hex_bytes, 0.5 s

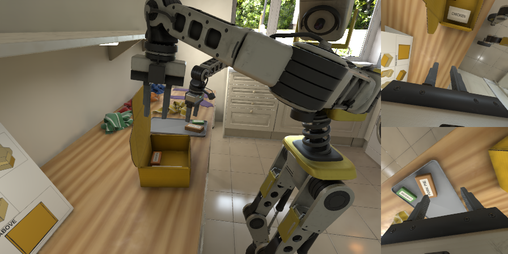R 14 387 1010, -14 99 6, -42 0 -91, 76. L -76 181 497, -11 99 0, 99 11 0, 30. Base. Camera 487, 1 40 92, 100 -2 0

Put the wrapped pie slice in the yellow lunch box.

7F55658DD7FE81E83E5C1800800800800800800BAE800800800
